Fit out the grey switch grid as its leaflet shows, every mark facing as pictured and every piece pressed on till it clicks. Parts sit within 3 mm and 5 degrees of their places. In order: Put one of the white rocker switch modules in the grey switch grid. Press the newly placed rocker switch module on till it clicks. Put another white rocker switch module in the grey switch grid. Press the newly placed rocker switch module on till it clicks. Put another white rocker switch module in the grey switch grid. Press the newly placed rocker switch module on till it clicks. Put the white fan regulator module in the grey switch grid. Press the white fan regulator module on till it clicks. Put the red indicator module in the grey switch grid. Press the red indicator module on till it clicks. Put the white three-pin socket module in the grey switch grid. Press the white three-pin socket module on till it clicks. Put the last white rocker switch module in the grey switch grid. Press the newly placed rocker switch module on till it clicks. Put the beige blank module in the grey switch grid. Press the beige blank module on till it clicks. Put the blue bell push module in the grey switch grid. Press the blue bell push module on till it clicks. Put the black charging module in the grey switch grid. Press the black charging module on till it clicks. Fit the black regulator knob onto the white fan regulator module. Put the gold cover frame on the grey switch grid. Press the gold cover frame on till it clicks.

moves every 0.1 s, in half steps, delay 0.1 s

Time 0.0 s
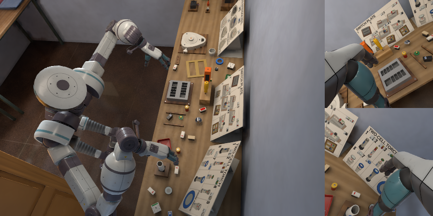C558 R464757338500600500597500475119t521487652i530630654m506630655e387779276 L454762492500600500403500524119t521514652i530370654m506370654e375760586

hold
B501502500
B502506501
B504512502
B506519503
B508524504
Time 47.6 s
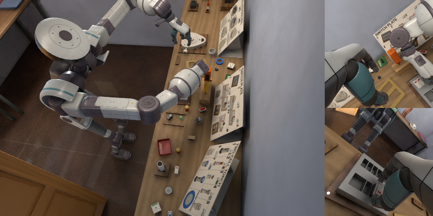C558 R495812483503599514402500521023t522528653i522587654m509556579e451735393 L497744520500600500406500533041t521484653i521400654m509446593e409723619

hold
R500506500
hold
hold
R500508500
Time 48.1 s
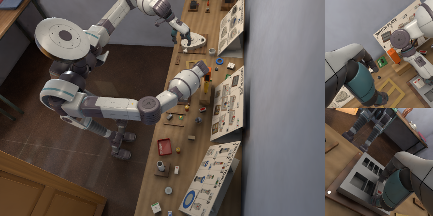C558 R495813483503599514402500521023t522528653i522587654m509556579e451736393 L497744520500600500406500533041t521484653i521400654m509446593e409723619

R500512500t502518496i502484496
Rt501506499i501494499
Rt500499500i500501500
hold
Rt500499500
Rt500499500i500501500
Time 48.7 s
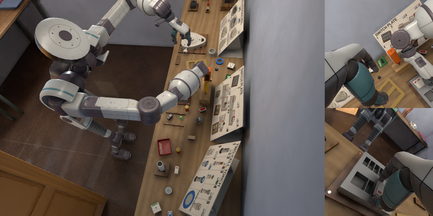C558 R495814483503599514402500521026t521526653i522590654m509556579e451736393 L497744520500600500406500533041t521484653i521400654m509446593e409723619

Rt501497500i500503500
Rt500493500i499506500m500499504
Ri499507500m500498509
Rt500493500i499507500m500498509
R500498500t500498500i499506501m500499509
R498474500t500501500m500500506e501478496
R500452500498500499500i500501500e501462496
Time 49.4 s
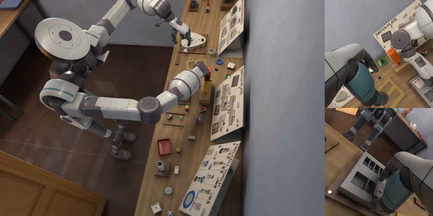C558 R495812483503599514402500521036t521519653i521599655m509554591e451735393 L498745520500600500406500533041t521484653i521400654m509446593e409723619

R516456498490500492500t500502500i501497500e503460514
R533480498483500488500i501496500e504468536
R539494501478502485500m500500501e507486546
R540500503478502485500i500498500e504498542
R525512500486502491500e503514528
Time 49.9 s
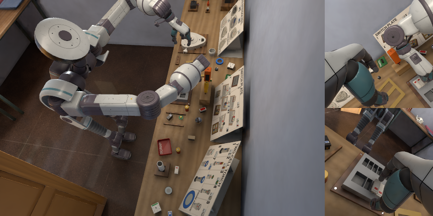C558 R503806482513599499403513521033t521521653i522595655m509554593e452729400 L497745520500600500406500533041t521484653i521400654m509446593e409723619

R510518500e501524512
R501522498e500530502
R500524498e500530498
R500530500e500530498
R502534500e500530500
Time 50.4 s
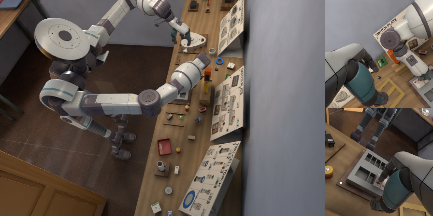C558 R504809482513599497403514522032t521521653i522593654m509554593e452735402 L497744520500600500406500533041t521484653i521400654m509446593e409723619

R504526499i499503501e497520497
hold
Ri499504501
R504524499
R504522499i499505501
R503504497499498494500e500510490
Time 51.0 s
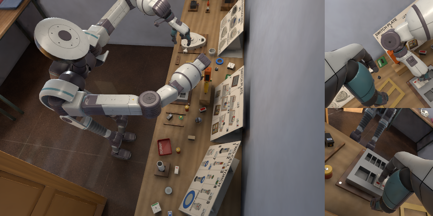C558 R504810482512599497403512522031t521521653i522592654m509554593e452737402 L497744520500600500406500533041t521484653i521400654m509446593e409723619

R503480497t500499500i499507501e499508486
R501442496499502496500t500495500i499510500
R497406488500506498500t500494500i500505499
R487394464502508500500i501501499e494448442
R478402435502512500500t500498500e489450412
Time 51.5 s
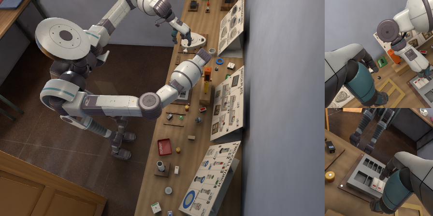C558 R503793479514599497404515524041t521516653i521601654m509554593e451731395 L497744520500600500406500533041t521484653i521400654m509446593e409723619

R474428399502514501500e478466380
R470460374503514503500e468486364
R465482362505516505500e458500358
R461492363505516505500e446504359
R459498364503516505500e440506368
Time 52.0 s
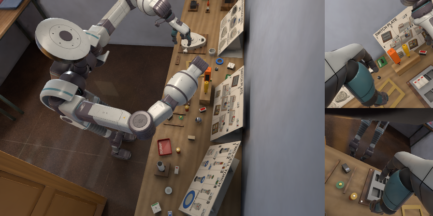C558 R495782447514599498408514538041t521516653i522600654m509554593e442727360 L498744520500600500406500533041t521484653i521400654m509446593e409723619

R460502366503516503500e433510376
R460506366503518503500e427510382
R460506366503518505500e420508388
R461506363505518505500e415510395
R466504364505518503500e411508402
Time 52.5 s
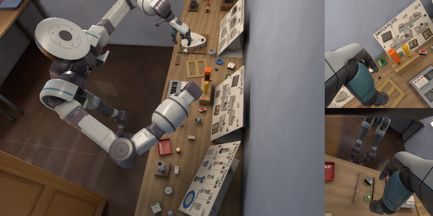C558 R484783412512599500415510552041t521516653i522600654m509554593e421729329 L498745520500600500406500533041t521484653i521400654m509446593e409723619

R466504364505518503500e409508411
R464506367503518503500e409506421
R462504367502518501500e404504426
R462500367502520501500e399502431
R460500366504520501500e401502439
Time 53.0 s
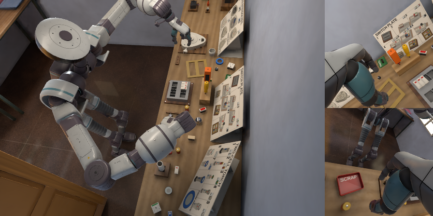C558 R474783376511599502426507566041t521516653i522600654m509554593e395730308 L498744520500600500406500533041t521484653i521400654m509446593e409723619

R462498365504518501500e403500447
R462498365502518501500e409498456
R462496367502518501500e415498463
R463496369502518501500e421498470
R465496369502516501500e428498476
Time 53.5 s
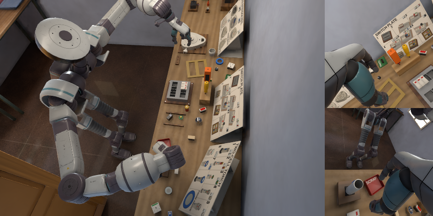C558 R462782337511599504439504579041t521516653i522600654m509554593e371730296 L498744520500600500406500533041t521484653i521400654m509446593e409723619

R466496366502516500500e431496479
R462506365502516500500e436500482
R460506368502516500500e445500486
R459510372502516500500e450500489
R461536380502516500500e463508492
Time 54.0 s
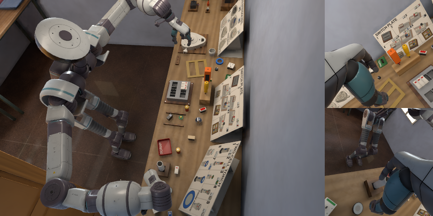C558 R453783306513599506450501587041t521516653i522600654m509554593e354730292 L498744520500600500406500533041t521484653i521400654m509446593e409723619

R468562391500514500500e476516495
R479584419500512500500e485516497
R488598451500510500500e494520499
R499588480
R501568496498504499500
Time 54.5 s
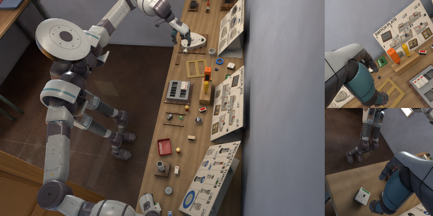C558 R447804287514599507459499591041t521516653i522600654m509554593e351735291 L498744520500600500406500533041t521484653i521400654m509446593e409724619

R500542502
hold
hold
R500500502500500500500
R500506502t500502500i500498500
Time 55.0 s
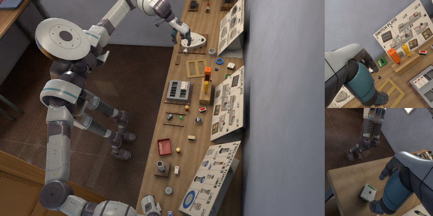C558 R447809287514599506460500592041t521516653i522600654m509554593e351736291 L497744520500600500406500533041t521484653i521400654m509446593e409724619

R500532500t500501500i500499500
R500558498t500507500i500493500m500500498
R498564500t500501500i500499500m500501500
R498550500t500502500i500498500
R498526500500500500500t501510499i501491499m500500498
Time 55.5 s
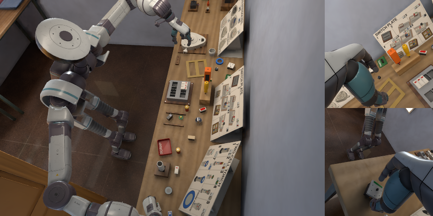C558 R447822287514599506460500592036t521519653i522597654m509555593e353740292 L498745520500600500406500533041t521484653i521400654m509446593e409724619

Rt500501500i500499500m500500501
Rt500499500
Rt500499501i500501501
Rt500504500i500495500
Rt500509500i501491500
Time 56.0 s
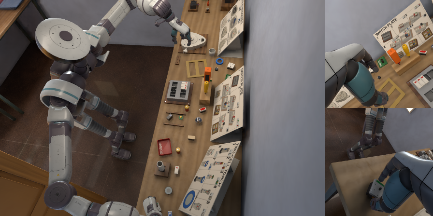C558 R447822287514599506460500592028t521524653i522591654m509555593e353740292 L498744520500600500406500533041t521484653i521400654m509446593e409724619

Rt500501500i500497500
Rt500506499i500496499m500500498
Rt501514497i501488497m500499496
Rt502523495i503479495
Rt502522495m500500496
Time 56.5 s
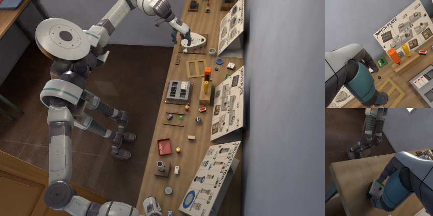C558 R447822287514599506460500592022t522528653i522588654m509554590e353740292 L497744520500600500406500533041t521484653i521400654m509446593e409724619

R500498500t502522495i503479495m500500496
R500488500i503479495m500500496
R498472500m500500496e498484499
R498452500m500500496
R500440498
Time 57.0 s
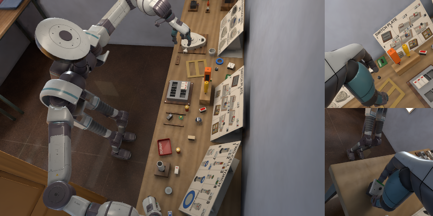C558 R447816287514599506460500592022t522528653i522588654m509554584e352737292 L498744520500600500406500533041t521484653i521400654m509446593e409722619

R498460499m500500496
R500484500
hold
Rm500501498
R502494500
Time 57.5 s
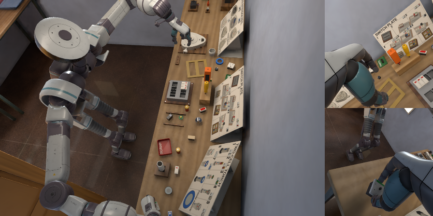C558 R447811287514599506460500592022t522528653i522588654m509555580e351736292 L498745520500600500406500533041t521484653i521400654m509446593e409723619

R500462502
R502424508500502500500
R503398520500512500500
R507394537500524500500
R516406568500532500500e472476494
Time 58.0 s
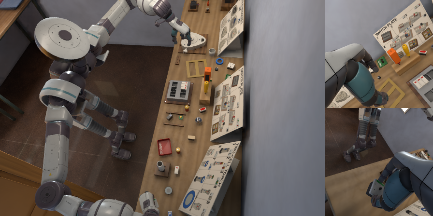C558 R448789293514599503472501596022t522528653i522588654m509555579e347732291 L497744520500600500406500533041t521484653i521400654m509446593e409723619

R526426599502534501500e472476496
R530454616502534500500
R532478626502536500500
R533492630504538499500
R533500632504540499500
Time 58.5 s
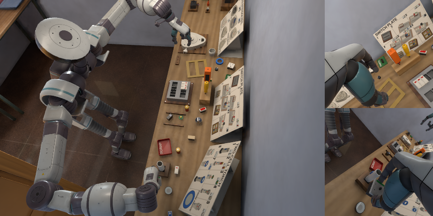C558 R456780321514599499501501600022t522528653i522588654m509555579e342729290 L498744520500600500406500533041t521484653i521400654m509446593e409723619

R533500630503540497500
R532500632503542497500e508492500
R530502633503542497500
R528502633501542498500
R528504633501544498500
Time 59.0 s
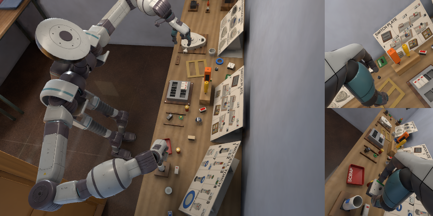C558 R464780355512599493539501592022t522528653i522588654m509555579e348729291 L497744520500600500406500533041t521484653i521400654m509446593e409724619

R530504635503544495500
R532504636503544495500e574494515
R535502638501544498500e596488522
R536500635501544498500e613488535
R534504636501544498500e624496545
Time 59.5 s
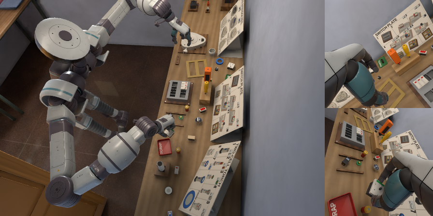C558 R472781390509599489572501569022t522528653i522588654m509555579e370727296 L497745520500600500406500533041t521484653i521400654m509446593e409723619

R536500633501544496500e636496560
R533506630500544498500e643500573
R535504629500542498500e644500587
R534504634500542498500e646498605
R533504632498542499500e644498622
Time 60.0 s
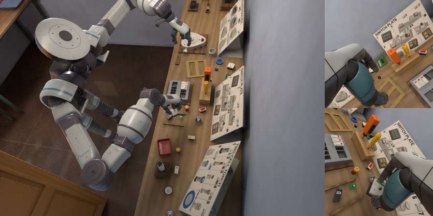C558 R482781428504599487595500532022t522528653i522588654m509555579e407726316 L498744520500600500406500533041t521484653i521400654m509446593e409723619

R535502629498540499500e632496629
R535504629498538499500e619498638
R535512627497538497500e609502649
R531534622498536499500e593516647
R528554610498532499500e574530637
